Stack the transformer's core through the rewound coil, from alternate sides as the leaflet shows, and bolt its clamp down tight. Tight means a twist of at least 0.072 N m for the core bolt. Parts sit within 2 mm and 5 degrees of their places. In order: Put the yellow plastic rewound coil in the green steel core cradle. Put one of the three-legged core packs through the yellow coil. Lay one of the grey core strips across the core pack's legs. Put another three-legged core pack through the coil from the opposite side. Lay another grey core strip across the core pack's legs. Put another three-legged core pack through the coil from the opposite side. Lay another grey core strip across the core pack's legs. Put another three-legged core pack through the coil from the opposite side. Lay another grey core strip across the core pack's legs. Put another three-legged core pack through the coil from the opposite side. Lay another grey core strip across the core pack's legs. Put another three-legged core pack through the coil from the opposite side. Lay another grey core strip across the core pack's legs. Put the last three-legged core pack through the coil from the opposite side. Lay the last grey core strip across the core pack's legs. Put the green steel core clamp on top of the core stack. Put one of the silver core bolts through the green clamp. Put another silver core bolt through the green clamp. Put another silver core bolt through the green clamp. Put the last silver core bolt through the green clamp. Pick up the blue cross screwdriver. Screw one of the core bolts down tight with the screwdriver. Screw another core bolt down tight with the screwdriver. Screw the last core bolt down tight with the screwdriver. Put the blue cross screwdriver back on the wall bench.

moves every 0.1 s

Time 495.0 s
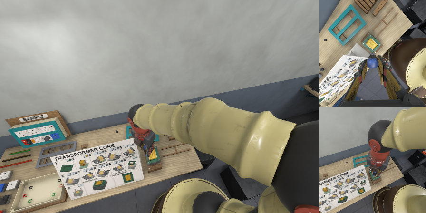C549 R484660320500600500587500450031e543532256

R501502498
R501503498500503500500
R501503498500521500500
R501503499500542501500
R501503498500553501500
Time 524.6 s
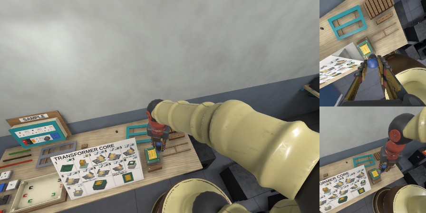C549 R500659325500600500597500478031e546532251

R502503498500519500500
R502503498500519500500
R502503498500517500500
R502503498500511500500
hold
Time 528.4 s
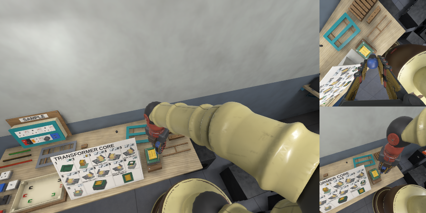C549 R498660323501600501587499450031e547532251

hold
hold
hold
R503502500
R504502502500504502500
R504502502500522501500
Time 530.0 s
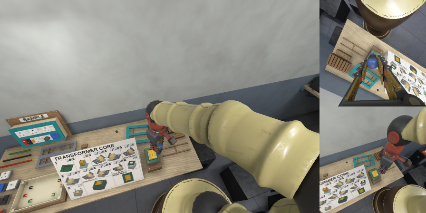C549 R499660324501600500427500431031e546532252

R501502498500556501500
R501502498500556501500
R501502498500555501500
R501502498500555501500
R501502499500555502500
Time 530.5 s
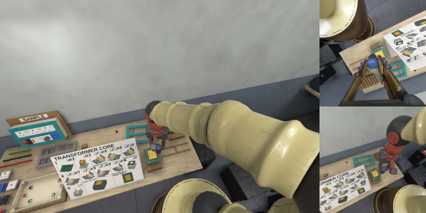C549 R499660323501600500403501522031e546532252

R501502499500555502500
R501502499500555502500
R501502499501556501500
R501502499501556501500
R501502499501555501500
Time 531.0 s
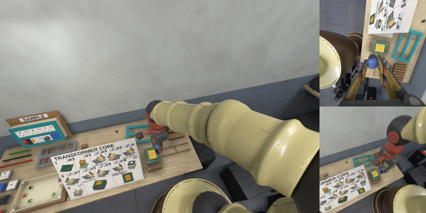C549 R499660324501600499465501594031e546532252

R501502499501555501500
R501502499501555501500
R501502499501552501500
R502502499501534501500
hold
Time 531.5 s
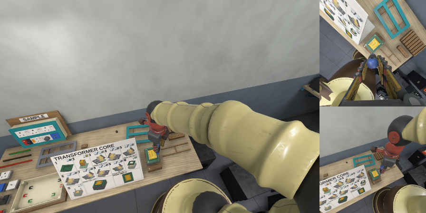C549 R498660324500600500548500588031e546532252

hold
hold
R501498499
R502495499
R503493500
R504494500500497500500
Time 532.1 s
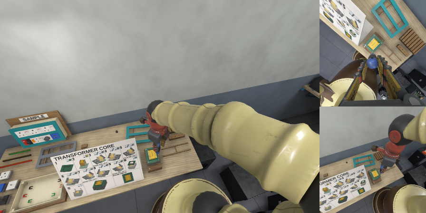C549 R499659324499600500550500587031e547532250

R503496500500479500500
R501497500500459500500
R501498500500448500500
R501499499500446500500
R502499499500445500500
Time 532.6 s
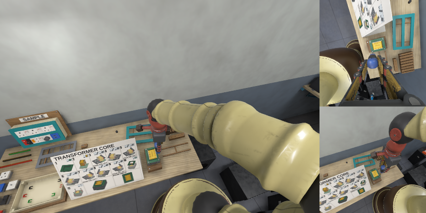C549 R499658324500600500484500599031e547532250

R502498499500445500500
R501498500500446500500
R501498500500446500500
R501499500500446500500
R502499499500445500500
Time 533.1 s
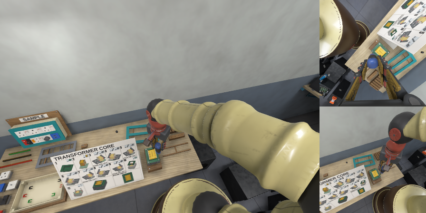C549 R499658324500600500409500542031e547532251

R502498499500445500500
R501498499500446500500
R501498499500446500500
R501499499500445500500
R501498500500445500500
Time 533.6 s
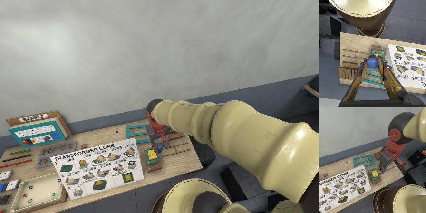C549 R499658324500600500415500447031e547532250

R501498500500446500500
R501498499500446500500
R502498499500445500500
R502498499500445500500
R501499499500446500500
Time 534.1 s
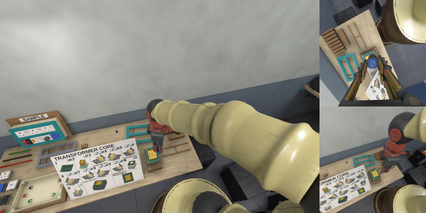C549 R500658324501600500497500400031e547532250

R501499499500446500500
R501499499500445500500
R502498499500445500500
R502498499500449500500
R501498499500468501500
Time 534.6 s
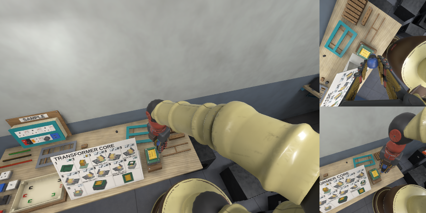C549 R500658324501600500580500440031e547532250

R501499499500487501500
hold
hold
hold
R501499500
R501501500
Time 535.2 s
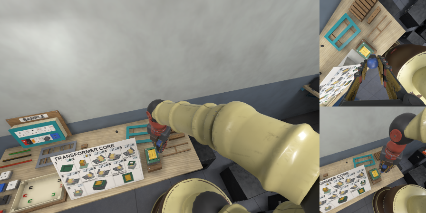C549 R500659324500600500587500450031e547532250

R501504500
R501504499
R502503499
R502502499
hold
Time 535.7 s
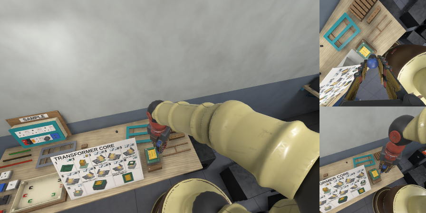C549 R500660324500600500587500450031e546532252

hold
R500503498
R499503497501503500500
R499503497501522500500
R500503498500542501500
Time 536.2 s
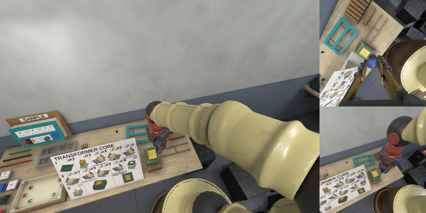C549 R499660324501600501575499434031e546532252

R501503498500552501500
R501503498500555502500
R501503498500555502500
R502502499500555502500
R502503499500555501500
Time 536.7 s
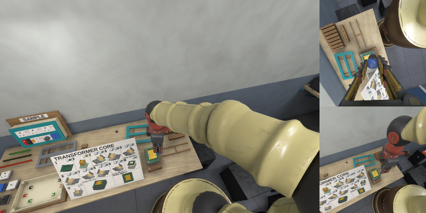C549 R499660324501600500488500401031e546532252

R501503499500556501500
R501503498501556501500
R502503498501555501500
R502503498500555501500
R502503499500555501500
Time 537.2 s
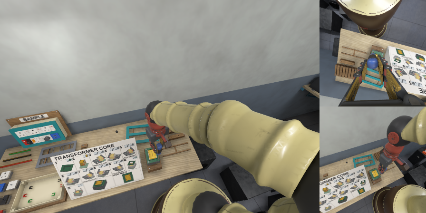C549 R499660324501600500410501455031e546532252

R501503499500555501500
R501503498500555501500
R501503498500556501500
R501503498501556501500
R501503498501555502500
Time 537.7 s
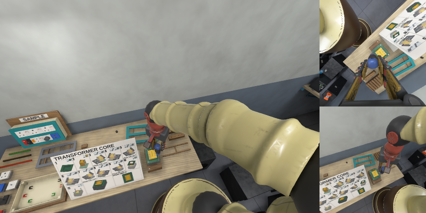C549 R498660324501600500413501550031e546532252

R502503498501555502500
R502502499501555502500
R501502499500555501500
R501502499501555501500
R501502499501556501500
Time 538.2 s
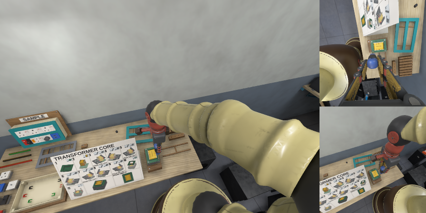C549 R499660324500600499493501600031e546532252

R501502499501556501500
R501502499501552501500
R502502499501533500500
R502502498501513500500
hold
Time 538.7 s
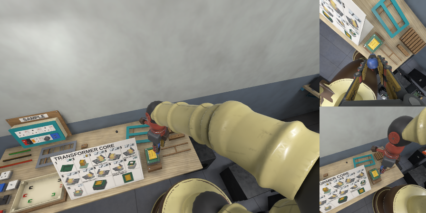C549 R499660324500600500550500587031e546532252

hold
R502499499
R502495499
R503494500
R504494501500497500500
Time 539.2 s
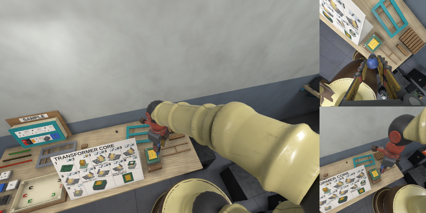C549 R499659324500600501549500587031e547532250

R503496501500479500500
R502497500500459500500
R501498499500448500500
R501498499500446500500
R501498500500445500500
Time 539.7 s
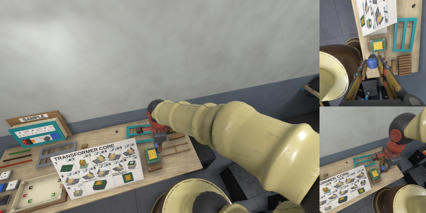C549 R499658324500600500474500597031e547532250

R501499500499445500500
R501499499499446500500
R502498499500446500500
R502498499500445501500
R502498499500445501500
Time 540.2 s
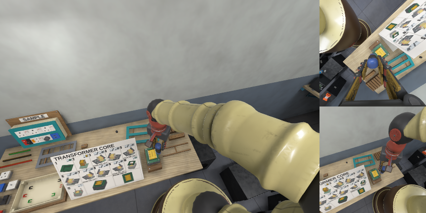C549 R499658324500600499405500532031e547532250

R501498499500446500500
R501498500500446500500
R500499500500446500500
R501499500500445500500
R501498499500445500500
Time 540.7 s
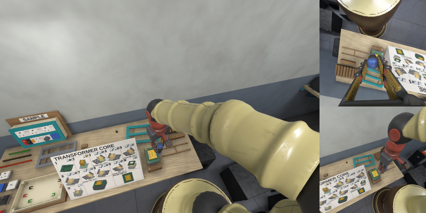C549 R499658324501600499421500439031e547532251

R501498499500446500500
R501498499500446500500
R502499499500445500500
R502499499500445501500
R502498499500446501500
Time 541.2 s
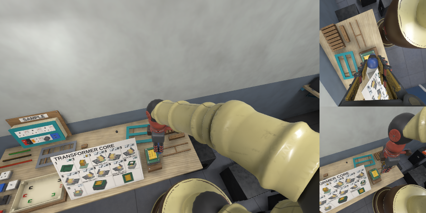C549 R500659324500600500506500400031e547532251

R502498499500446500500
R501499499501445500500
R501499500500445500500
R501498500500449500500
R501498500500468500500
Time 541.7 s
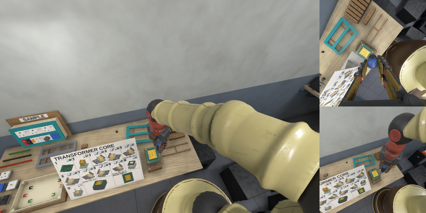C549 R500659324501600500584499446031e547532251

R501498499500487501500
hold
hold
hold
R501500500
R501502500
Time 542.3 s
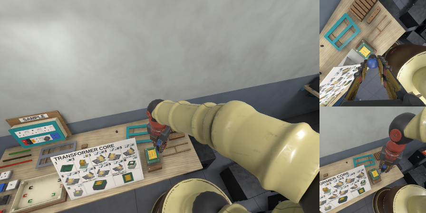C549 R500659324500600500587500450031e547532251

R501503499
R501503499
R501503499501500500500
hold
R502502499
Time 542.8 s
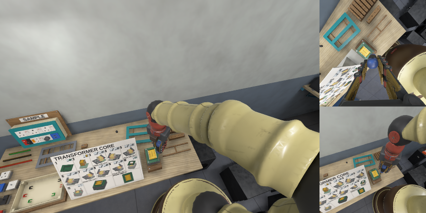C549 R499660324500600500587500450031e546532252

hold
hold
R500502498
R499503497501503500500
R499502497500521500500
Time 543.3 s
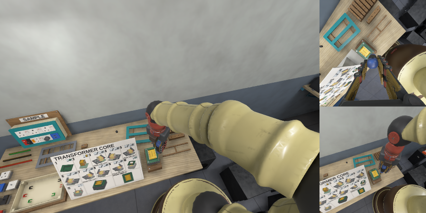C549 R499660324501600501586499449031e546532252

R501502498500542501500
R501502498500553502500
R501502498500555502500
R501502498500555501500
R501502499500555501500
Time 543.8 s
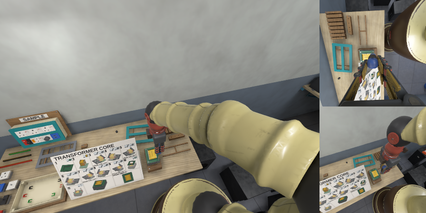C549 R499660324501600500517500401031e546532252

R501502499500555501500
R502502498500555501500
R502502498500555501500
R502502498500555501500
R501503498500556501500
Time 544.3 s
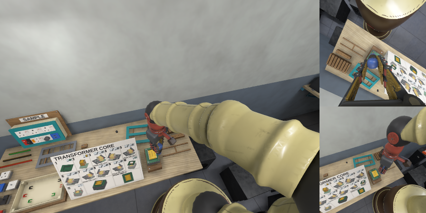C549 R499660323501600500428501431031e546532252

R501503498500556501500
R502503499500555501500
R502503499500555501500
R501503499500555501500
R501502499501555501500
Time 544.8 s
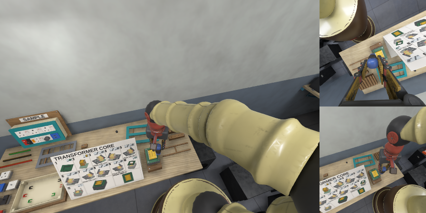C549 R498660324501600499402501522031e546532253

R501502498501555501500
R502502498501556501500
R501502499501556501500
R501502499501555501500
R501502499501555501500
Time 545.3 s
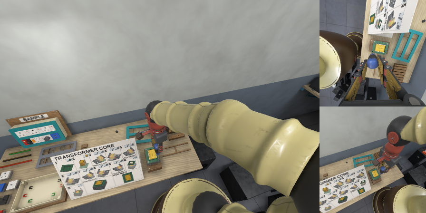C549 R498660324501600499464501593031e546532252

R502502499501555501500
R502502500501555501500
R502502500501552501500
R502502499501534500500
R502502499501514500500
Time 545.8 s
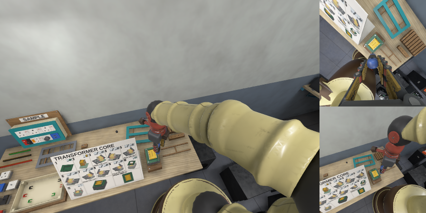C549 R499660324500600500548500588031e546532252

hold
hold
R502499499
R502495499
R502494500
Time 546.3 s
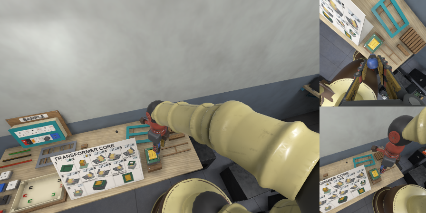C549 R499659324500600500550500587031e547532251

R503494501501496500500
R503497500500478500500
R502498500500459500500
R501498500500448500500
R501498499500446500500
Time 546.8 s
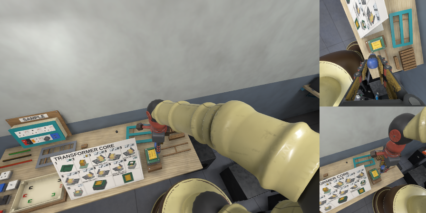C549 R499659324500600500493500600031e547532251

R502498499500446500500
R502498499500446500500
R502498500499445500500
R501498500499445500500
R501498500500446500500
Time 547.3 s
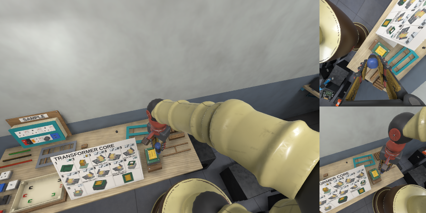C549 R499659324500600499413501550031e547532251

R501498499500446500500
R501498498500445500500
R501499499500445501500
R501499500500446501500
R502498499500446500500
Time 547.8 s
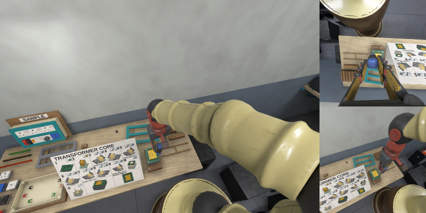C549 R499659324500600499406500465031e547532251

R501498499500445500500
R501498499500445500500
R501499499500446500500
R502499499500446500500
R502499499500446500500
